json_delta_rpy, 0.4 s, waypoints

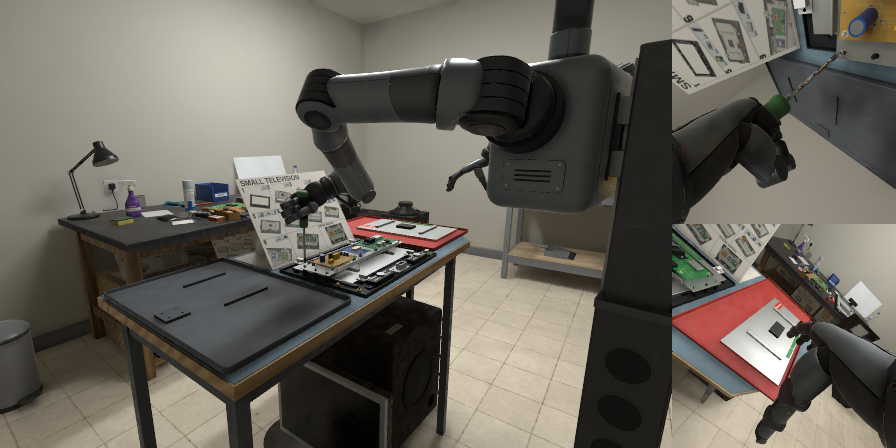R 469 -515 183, 0 0 -100, 98 21 0, 96, tips 17 -26 116, 31 121 114, 6 122 115, -20 122 111. L 578 262 180, -28 93 -23, -91 -18 37, 0, tips 23 -36 94, 25 -44 68, 6 -41 66, -13 -38 60. Base. Camera -163 804 370, 70 -68 -22, -70 -72 -1

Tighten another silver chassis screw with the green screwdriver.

{"right": {"position": {"x": 0.1, "y": -0.1, "z": -0.2}, "thumb": {"thumb_x": -0.2, "thumb_y": -3.4, "thumb_z": -1.8}, "index": {"index_x": -0.5, "index_y": -0.3, "index_z": 0.5}, "middle": {"middle_x": 0.0, "middle_y": 0.0, "middle_z": 0.1}, "ring": {"ring_x": -0.4, "ring_y": -0.2, "ring_z": 0.1}}, "left": {"position": {"x": -2.2, "y": 2.4, "z": -0.4}, "rotation": {"roll": 0.4, "pitch": -1.0, "yaw": 0.0}, "thumb": {"thumb_x": -0.1, "thumb_y": -0.4, "thumb_z": 0.1}, "index": {"index_x": 0.0, "index_y": -1.1, "index_z": -3.6}, "middle": {"middle_x": 0.0, "middle_y": 0.6, "middle_z": -7.1}, "ring": {"ring_x": 0.0, "ring_y": 1.0, "ring_z": -1.0}}, "base": {"forward": 0.0, "left": 0.1, "turn_left": 0.0}}
